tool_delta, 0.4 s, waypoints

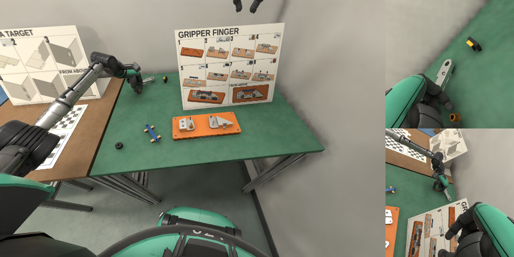R 125 69 413, 0 100 0, -91 0 42, 7, tips 16 31 125, 15 63 125, 6 43 74, -10 41 66, -21 39 59. L -287 406 565, -1 100 0, -16 0 -99, 11, tips 15 -29 124, 15 -66 126, 6 -44 74, -10 -41 66, -22 -39 60. Base. Camera 422, -2 80 60, 100 2 0

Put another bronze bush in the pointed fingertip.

R500500500500500500499t500500500i500500500m500500500r500500499l500500500 L500500500500500500491t500494500i501508500m500500500r500500500l500500500 B500500500
